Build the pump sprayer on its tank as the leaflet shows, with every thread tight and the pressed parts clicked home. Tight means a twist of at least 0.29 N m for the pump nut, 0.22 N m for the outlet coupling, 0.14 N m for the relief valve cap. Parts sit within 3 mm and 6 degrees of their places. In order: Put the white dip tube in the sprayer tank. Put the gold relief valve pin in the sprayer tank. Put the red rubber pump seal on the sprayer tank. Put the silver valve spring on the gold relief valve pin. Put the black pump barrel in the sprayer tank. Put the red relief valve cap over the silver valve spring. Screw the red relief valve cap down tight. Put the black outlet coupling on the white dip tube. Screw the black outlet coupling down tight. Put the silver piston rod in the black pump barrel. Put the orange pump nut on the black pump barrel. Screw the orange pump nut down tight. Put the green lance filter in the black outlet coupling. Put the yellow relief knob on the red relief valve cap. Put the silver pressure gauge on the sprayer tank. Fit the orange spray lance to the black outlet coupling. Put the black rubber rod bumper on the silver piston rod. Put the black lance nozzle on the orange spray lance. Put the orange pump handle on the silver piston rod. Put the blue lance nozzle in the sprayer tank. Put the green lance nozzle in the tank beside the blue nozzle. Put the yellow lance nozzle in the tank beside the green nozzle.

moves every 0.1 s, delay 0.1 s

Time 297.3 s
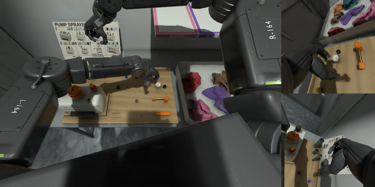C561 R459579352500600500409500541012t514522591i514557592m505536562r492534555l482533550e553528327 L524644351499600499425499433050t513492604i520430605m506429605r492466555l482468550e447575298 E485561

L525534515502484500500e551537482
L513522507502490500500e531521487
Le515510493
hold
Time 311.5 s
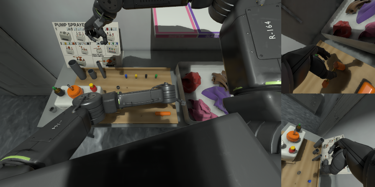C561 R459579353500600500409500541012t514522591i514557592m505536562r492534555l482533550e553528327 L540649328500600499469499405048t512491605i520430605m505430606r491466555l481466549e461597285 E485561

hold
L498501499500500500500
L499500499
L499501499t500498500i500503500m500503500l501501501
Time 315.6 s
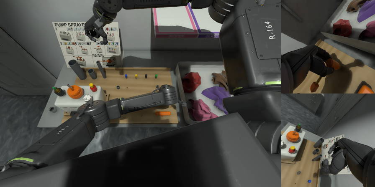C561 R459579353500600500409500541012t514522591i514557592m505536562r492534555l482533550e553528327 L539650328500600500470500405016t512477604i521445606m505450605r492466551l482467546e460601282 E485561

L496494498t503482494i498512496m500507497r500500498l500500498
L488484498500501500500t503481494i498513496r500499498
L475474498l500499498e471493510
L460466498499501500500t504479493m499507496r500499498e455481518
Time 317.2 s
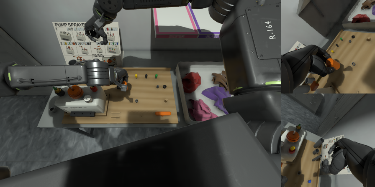C561 R459579352500600500409500541012t514522591i514557592m505536562r492534555l482533550e554528327 L475611325500600497467498406015t513476604i520445606m504451604r492464547l482465542e396555280 E485561

L437472497e458483451
L437472497498501500500
L437474498
L436475499499501500500t502478492m500505498
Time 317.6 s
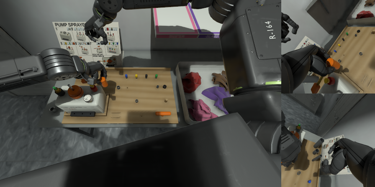C561 R459579353500600500409500541012t514522591i514557592m505536562r492534555l482533550e554528327 L453602324500600496466496406015t514476604i519445606m504452604r492464547l482465542e382550262 E485561

L434477498499501501500
L433480497
L433483495499501501500
L433487495
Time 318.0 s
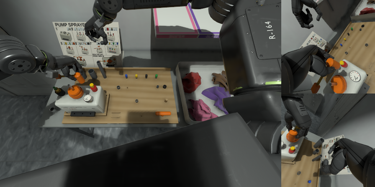C561 R459579353500600500409500541012t514522591i514557592m505536562r492534555l482533550e554528327 L429595324500600495465495407015t514476604i519445606m504452604r492464547l482465542e375548244 E485561

L434493495498501500500t501478492
L435501496
L443513497
L456526499499501501500e498505491
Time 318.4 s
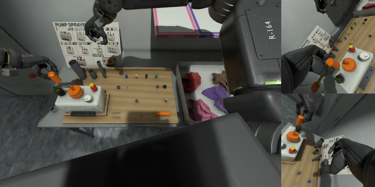C561 R459579353500600500409500541012t514522591i514557592m505536562r492534555l482533550e554528327 L406595322501600493464494407015t513476604i519445606m504451604r492464547l482465542e374549233 E485561

L472533499e499505498
L487531499m501504499e500505501
L497522498e500504502
L501511499
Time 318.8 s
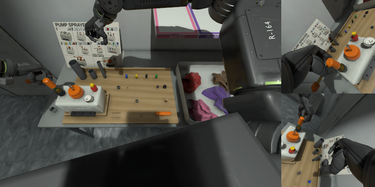C561 R459579353500600500409500541012t514522591i514557592m505536562r492534555l482533550e554528327 L398606322500600492463493407015t513476604i519445606m505451605r492464547l482465542e374551232 E485561

hold
hold
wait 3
L503499499
hold
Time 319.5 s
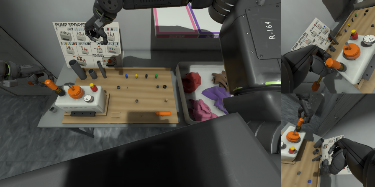C561 R459579353500600500409500541012t514522591i514557592m505536562r492534555l482533550e554528327 L398607322500600492463493407015t513476604i519445606m505451605r492464547l482465542e374551232 E485561

L503499499
hold
hold
hold
L502500499502499502500
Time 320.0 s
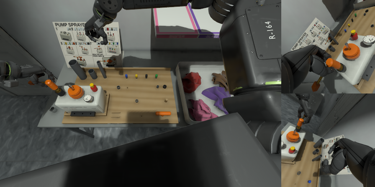C561 R459579353500600500409500541012t514522591i514557592m505536562r492534555l482533550e554528327 L399607322500600492463493407015t513476604i519445606m505451605r492464547l482465542e374551232 E485561

L502500498503499503500
L502501497504499505500
L503501497505499505500
hold
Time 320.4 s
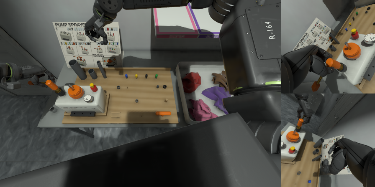C561 R459579353500600500409500541012t514522591i514557592m505536562r492534555l482533550e554528327 L399607322495600497465495406015t512476604i519445606m505451605r492464547l482465542e373551231 E485561

hold
hold
hold
L500499499
L500500499
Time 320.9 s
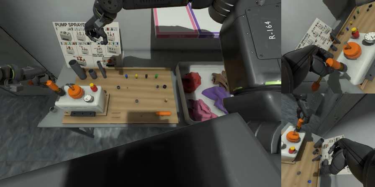C561 R459579353500600500409500541012t514522591i514557592m505536562r492534555l482533550e554528327 L399608322494600498465496406015t512476604i519445606m505451605r492464547l482465542e373551230 E485561

L500502499
L501505499
L501507499
L501508499
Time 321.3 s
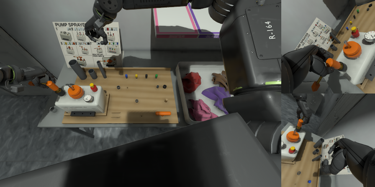C561 R459579353500600500409500541012t514522591i514557592m505536562r492534555l482533550e554528327 L399610322494600498465496406015t512476604i519445606m505451605r492464547l482465542e373552230 E485561

L502506498
hold
L502500499
hold
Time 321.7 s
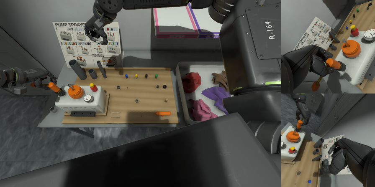C561 R459579353500600500409500541012t514522591i514557592m505536562r492534555l482533550e554528327 L399611322494600498465496406015t512476604i519445606m505451605r492464547l482465542e373552230 E485561

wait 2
L501500500
L501502500
L501504499
L501506499
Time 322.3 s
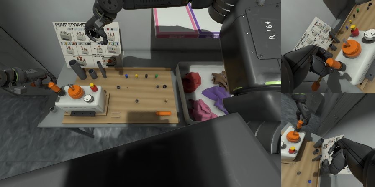C561 R459579353500600500409500541012t514522591i514557592m505536562r492534555l482533550e554528327 L399612322494600498465496406015t512476604i519445606m505451605r492464547l482465542e373552231 E485561

L501506499
L502505499
L501504499
hold
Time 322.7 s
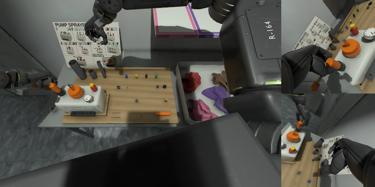C561 R459579353500600500409500541012t514522591i514557592m505536562r492534555l482533550e553528328 L398613322494600499465496406015t512476604i519445606m505451605r492464547l482465542e373553231 E485561

L501503499499500500500
hold
hold
L501502499t503481494i499514495m500501500
L501501499t503487496i499512496m500499500
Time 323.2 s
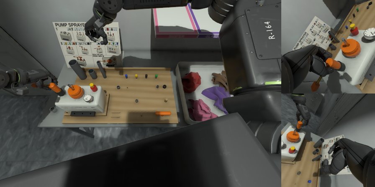C561 R459579353500600500409500541012t514522591i514557592m505536562r492534555l482533550e553528328 L399613322494600498465496406016t512476604i520445605m505450605r492464547l482465542e373552231 E485561

Lt503490497i499509497
L502500499t502493498i499508498m500499500
L502499499t501495499i499507498m500499500l500500501
L501497499t501496500i499506499r500501501
L501495499t501496500i499505499m500499500r500501502l501501502
L501494499t501497499r500501503l501501503
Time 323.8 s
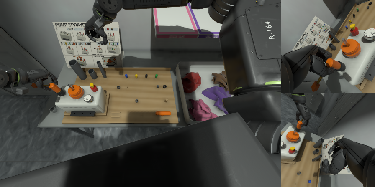C561 R459579353500600500409500541012t514522591i514557592m505536562r492534555l482533550e554528327 L399612322494600497465496406018t513477605i520445606m505449605r492464548l482465543e373552231 E485561

Lt501497499i499505499
L502495499t500498499r500501503l500501502
Li499504499l500501502
hold
